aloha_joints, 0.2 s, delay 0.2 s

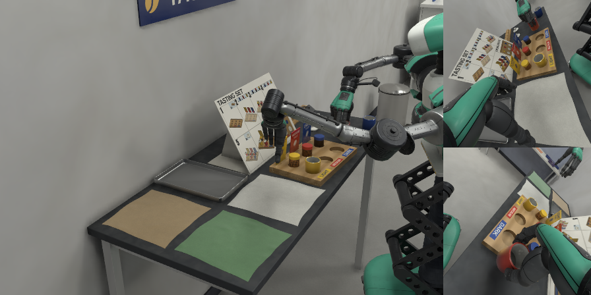R joints 81 87 -74 137 100 -54 -22, 363 -178 917, 1 -1 -100, 37 93 -1, 48, tips 16 15 124, 24 76 125, 6 78 125, -10 42 56, -22 42 51. L joints 91 39 -48 48 98 -107 -76, 595 307 1022, 0 0 -100, 0 100 0, 96, tips 15 12 123, 21 -106 124, 4 -106 125, -13 -107 122, -28 -104 102. Torso joints 210. Base. Camera 523 1688 1676, 16 -89 -42, -99 -17 -3
[1.592, 0.684, -0.839, 0.838, 1.711, -1.860, -1.331, 1.00, 0.015, 0.012, 0.123, 0.021, -0.106, 0.124, 0.004, -0.106, 0.125, -0.013, -0.107, 0.122, -0.028, -0.104, 0.102, 1.408, 1.512, -1.284, 2.388, 1.748, -0.950, -0.388, 0.50, 0.016, 0.015, 0.124, 0.024, 0.076, 0.125, 0.006, 0.078, 0.125, -0.010, 0.042, 0.056, -0.022, 0.042, 0.051, 0.210, 0.000, 0.000, 0.000]

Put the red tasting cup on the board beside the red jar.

[1.592, 0.685, -0.838, 0.838, 1.711, -1.860, -1.332, 1.00, 0.015, 0.012, 0.123, 0.021, -0.106, 0.124, 0.004, -0.106, 0.125, -0.013, -0.107, 0.122, -0.028, -0.104, 0.102, 1.489, 1.169, -1.371, 2.318, 1.510, -0.967, -0.060, 0.34, 0.016, 0.035, 0.120, 0.023, 0.067, 0.123, 0.006, 0.067, 0.122, -0.011, 0.043, 0.056, -0.022, 0.042, 0.051, 0.210, 0.000, 0.000, 0.000]
